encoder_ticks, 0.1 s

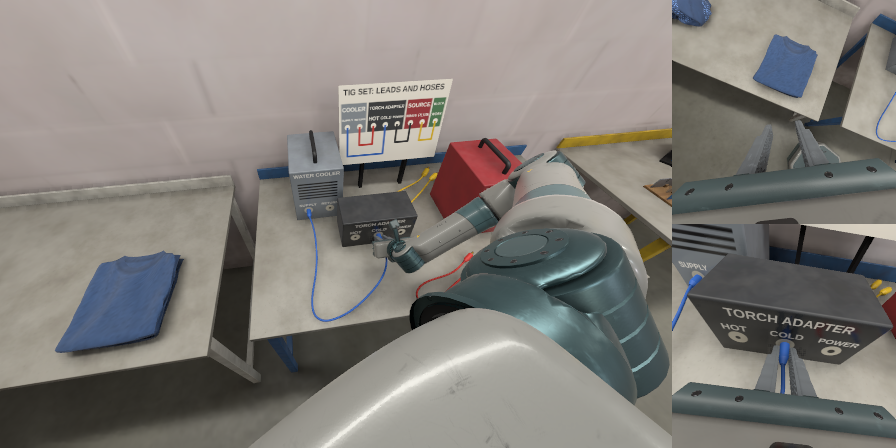R joints 39 71 -101 114 -16 -65 -54, 463 -519 887, 66 -34 -67, -46 -89 -1, 17. L joints 37 85 -31 131 -96 76 47, 483 416 1220, 35 -16 -92, 2 -98 18, 42. Torso joints 927. Base. Head -37 50. Camera 117 -47 1647, 51 -39 -77, -60 -80 0
2493,2855,894,3342,1871,1310,1430,17,2467,3019,1699,3540,950,2908,2588,42,927,0,0,2048,1626,2617

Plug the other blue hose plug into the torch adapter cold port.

2491,2856,893,3346,1869,1306,1431,0,2465,3021,1699,3541,951,2905,2588,42,927,0,0,2048,1627,2617
